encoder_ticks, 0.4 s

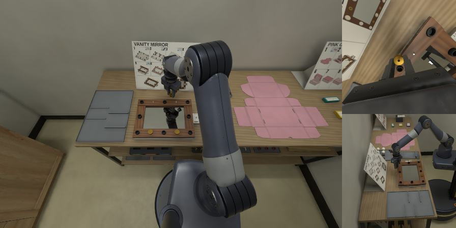R joints -30 53 67 0 60 -123, 538 273 884, 0 0 -100, -46 -89 0, 26. Torso joints 504. Base. Camera 9 168 1515, 52 10 -85, 20 -98 0
1710,2651,2809,2045,2730,652,26,504,0,0,2048

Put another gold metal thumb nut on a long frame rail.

1592,2669,2773,2047,2748,227,0,504,0,0,2048
